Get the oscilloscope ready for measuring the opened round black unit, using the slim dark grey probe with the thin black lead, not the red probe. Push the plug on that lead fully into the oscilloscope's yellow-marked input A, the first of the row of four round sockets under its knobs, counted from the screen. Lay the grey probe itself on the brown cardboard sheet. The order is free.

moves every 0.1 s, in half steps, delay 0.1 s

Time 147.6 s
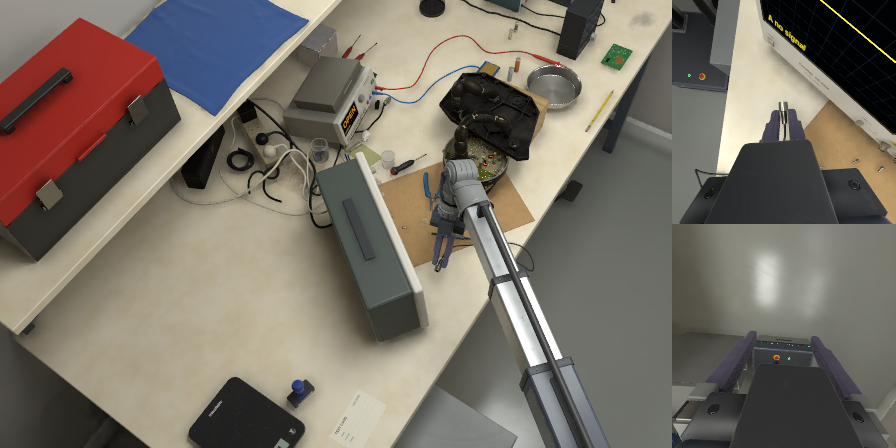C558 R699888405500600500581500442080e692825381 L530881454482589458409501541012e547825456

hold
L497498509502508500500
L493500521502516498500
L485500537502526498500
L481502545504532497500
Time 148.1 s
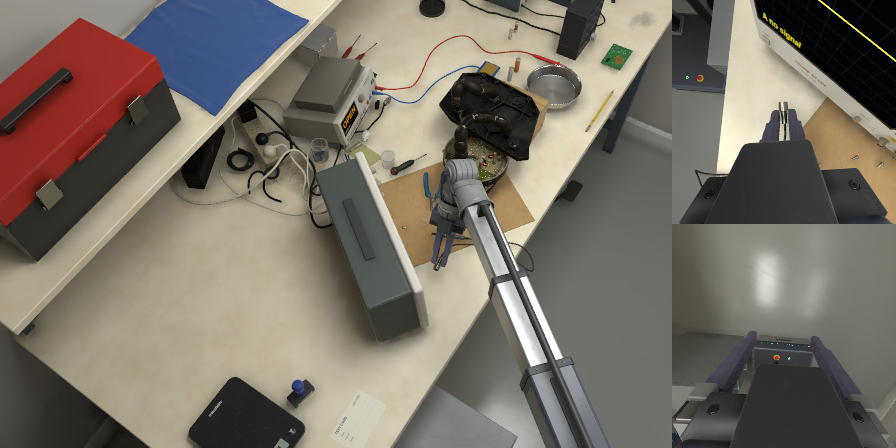C558 R699888405500600500581500442080e692825381 L529882456481589460411501545012e547825456

L477502550504536497500
L475502550506538497500
L476502552504538497500
L475502550503538495500
L475502550503538495500
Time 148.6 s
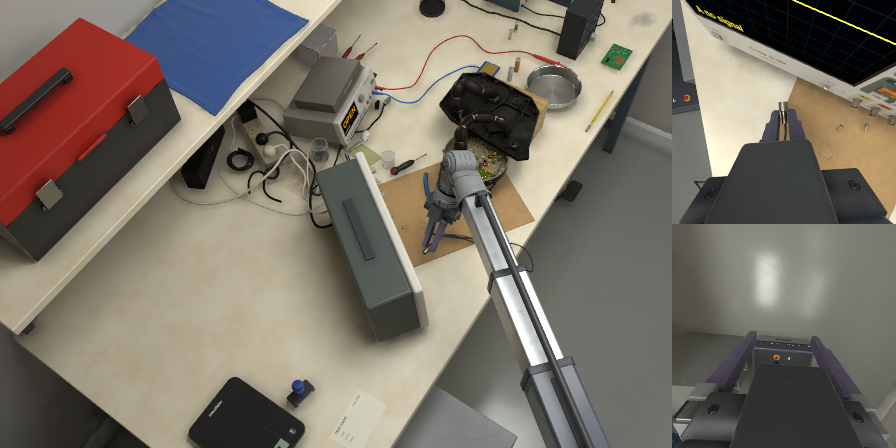C558 R699888405500600500581500442080e692825381 L524883468473591469427502569012e547825463

L475502550506538497500
L475502550506538497500
L475500548506538497500
L470500543504536497500
L467500535504532497500
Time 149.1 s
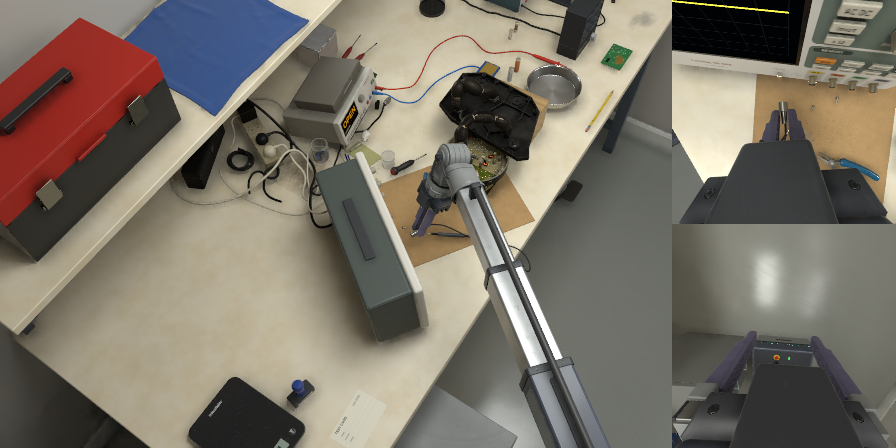C558 R699888405500600500581500442080e692825381 L518884480468593481452501588012e544825467

L466500526504524497500
L472498514502516498500
L485498506502508500500
L496496501
hold
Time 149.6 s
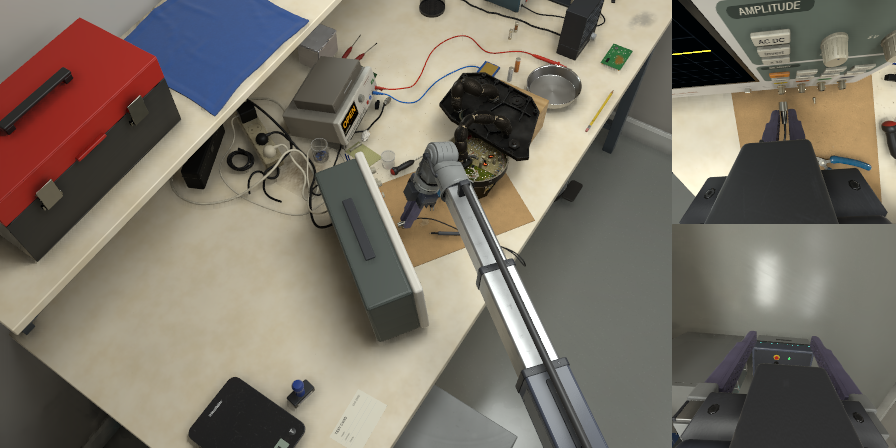C558 R699888405500600500581500442080e692825381 L511884487467594489469500595012e538825469

hold
hold
hold
L497496496498500502500
L495494495
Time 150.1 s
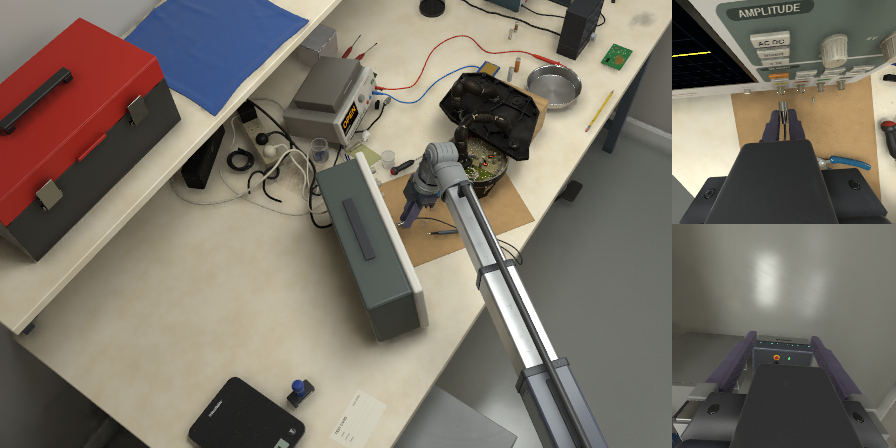C558 R699888405500600500581500442080e692825381 L511884486467594489469500595012e538825469

L491496493
L491496493
L491498493
L491498495
L493498495
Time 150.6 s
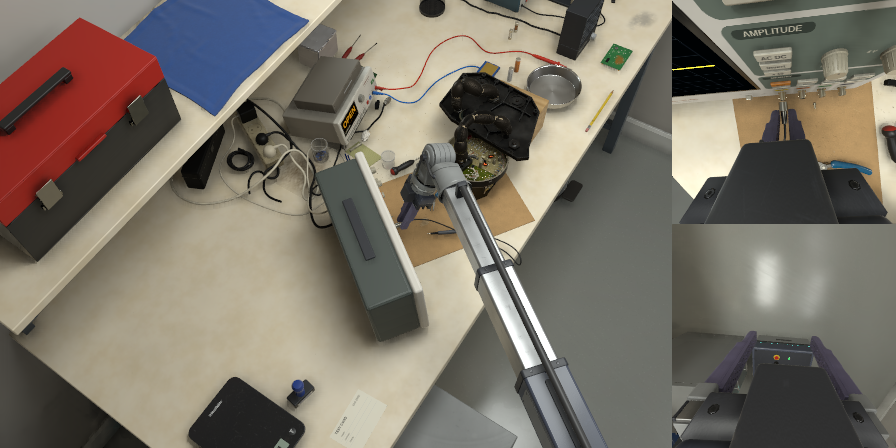C558 R699888405500600500581500442080e692825381 L509884485466593489469500595012e537825468

L493498497502500500500
L493498497
hold
R500498498 L493498497500500500500
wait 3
L495498497
L500498498
L504496499
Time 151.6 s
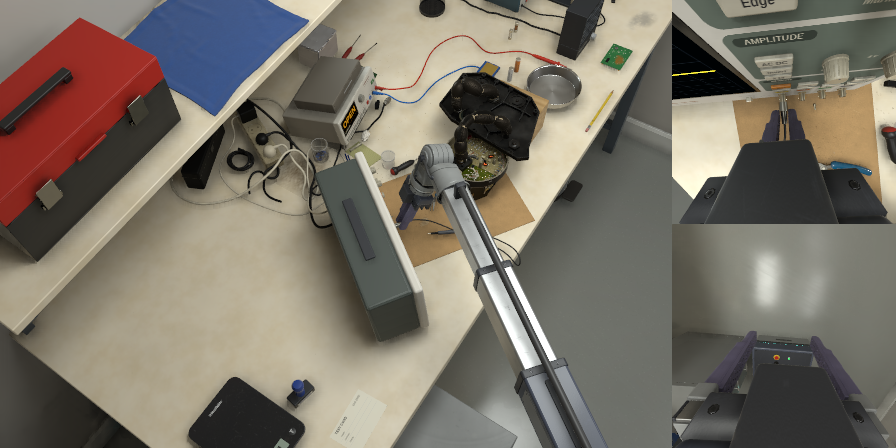C558 R699888405500600500581500442080e692825381 L508884485467594489470500595012e536825468

L506496501500500502500
L506496501
hold
hold
L504496501500500500516
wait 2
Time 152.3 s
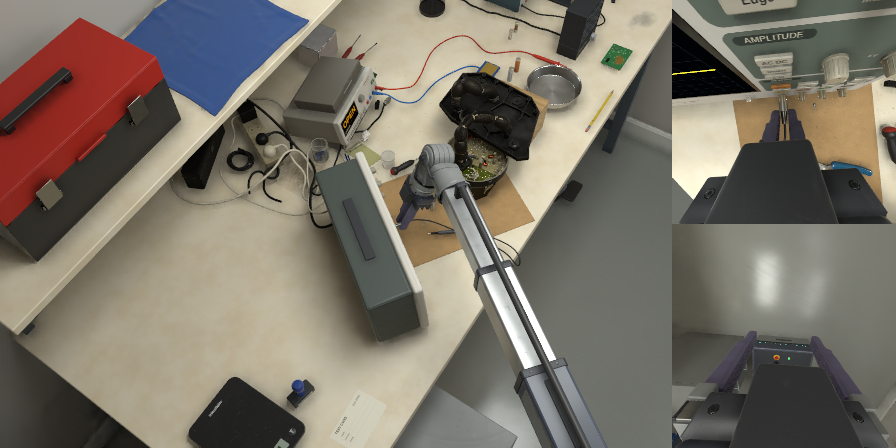C558 R699888405500600500581500442080e692825381 L508884485466594489470500595012e537825468

L504496499
hold
L502496498
hold
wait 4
L501496496
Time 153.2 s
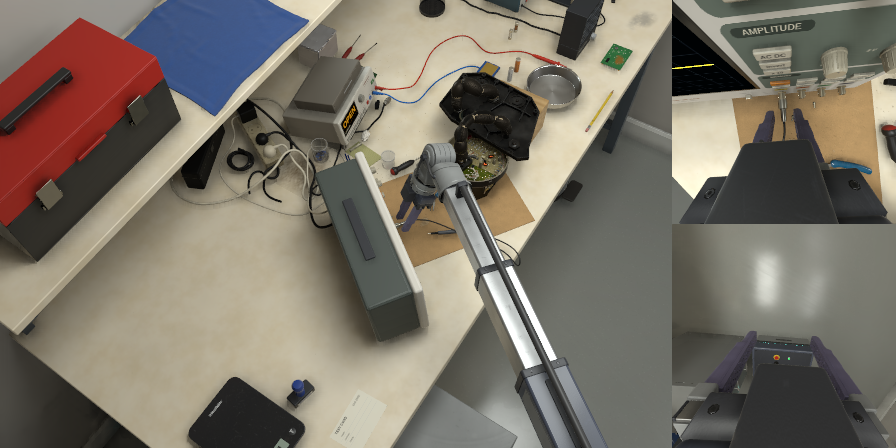C558 R699888405500600500581500442080e692825381 L509884486466594489470500595028e537825468

hold
hold
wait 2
R502488498e500490500 L502486500e502490502
R502472498e500474500 L502470500e502474502
R502454498e500458500 L502452498e502458502
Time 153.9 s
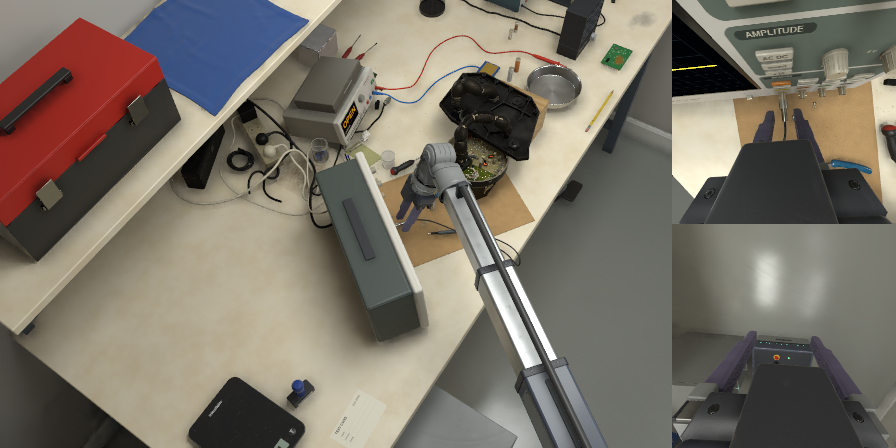C558 R699887405500600500581500442080e692825381 L509883485466593489470500595028e537825468

R500440498e500450500 L502438498e504450501
R500432498e500448500 L502430498e509448503
R500434500e500450500 L502432498e507450503
R502436500e500450500 L502436498e502450502
R502446498e500450500 L500446498e496450499
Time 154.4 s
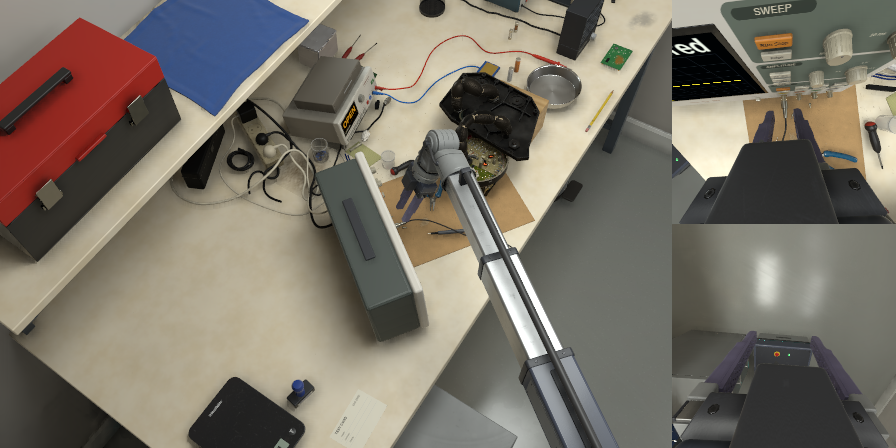C558 R699876405500600500581500442080e692814381 L509872485465593489470500595028e538814468

R502462498e500464500 L500464498e494464499
hold
hold
L502498500
hold
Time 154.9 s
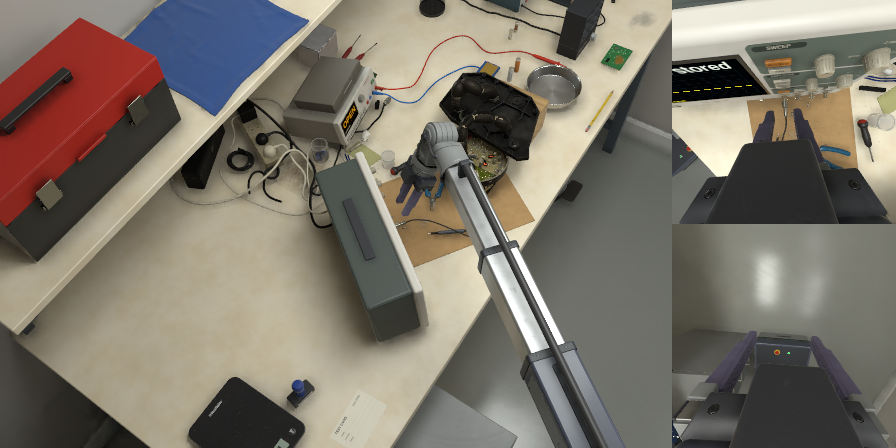C558 R699869405500600500581500442080e692807381 L509865485466594489470500595028e537807468

hold
hold
hold
hold
hold
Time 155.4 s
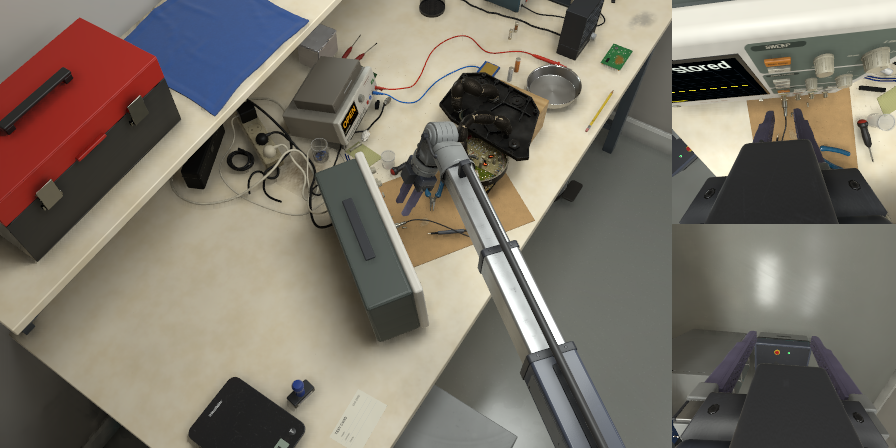C558 R699869405500600500581500442080e692807381 L509865485466593489470500595028e537807468

hold
hold
hold
hold
hold
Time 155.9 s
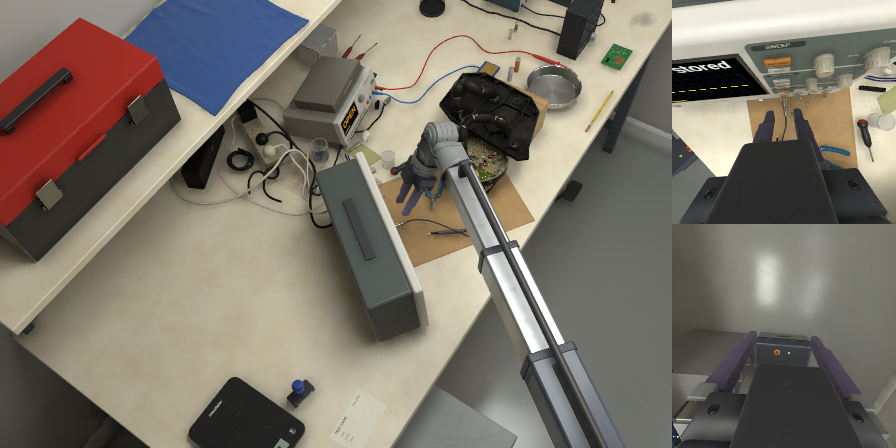C558 R699869405500600500581500442080e692807381 L509865485466593489470500595028e537807468

done
